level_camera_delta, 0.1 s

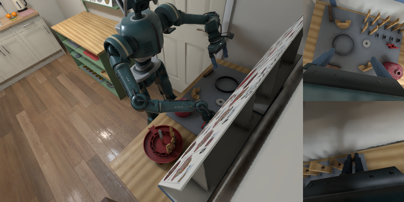R 256 775 357, 57 62 -55, -69 0 -72, 9. L 320 637 786, 30 91 -30, -70 0 -71, 110. Base. Camera 1701, -13 76 63, 99 16 0

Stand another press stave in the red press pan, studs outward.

R500494500500500500491 L500500500 B500500500
